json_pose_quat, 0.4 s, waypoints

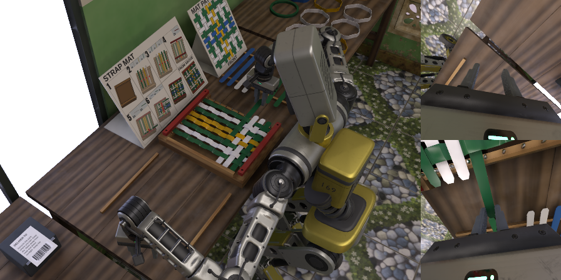R 331 -206 52, 0 0 -100, 100 3 0, 18. L 257 537 106, 0 0 -100, 88 48 0, 50. Base. Camera -202 878 1206, 38 -53 -76, -82 -58 0
{"right": {"position": [0.331, -0.206, 0.052], "rotation": [0.002, -0.696, -0.718, 0.000], "gripper": 0.018}, "left": {"position": [0.257, 0.537, 0.106], "rotation": [0.001, 0.508, 0.861, -0.002], "gripper": 0.050}, "base": [0.000, 0.000, 0.000]}

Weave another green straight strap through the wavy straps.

{"right": {"position": [0.331, -0.194, 0.052], "rotation": [-0.003, -0.702, -0.713, 0.003], "gripper": 0.014}}
